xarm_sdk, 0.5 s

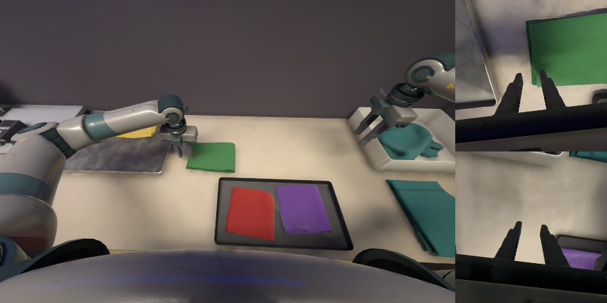R 538 -493 182, 0 0 -100, -100 1 0, 39. L 515 198 62, 0 4 -100, -1 -100 -4, 35. Base. Camera 127 1 660, 57 2 -82, 3 -100 0
right.set_servo_cartesian([537.8, -492.7, 181.6, 179.9, -0.3, -90.4])
right.set_gripper_position(258)
left.set_servo_cartesian([514.8, 197.5, 61.6, -177.8, -0.1, -0.3])
left.set_gripper_position(234)
base.move(0.0, 0.0, 0.0)

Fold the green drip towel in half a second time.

right.set_servo_cartesian([537.8, -493.3, 181.3, 179.9, -0.2, -90.4])
left.set_servo_cartesian([493.7, 178.3, 30.6, -174.6, -0.3, -0.4])
left.set_gripper_position(254)
base.move(-0.1, 0.2, 0.0)
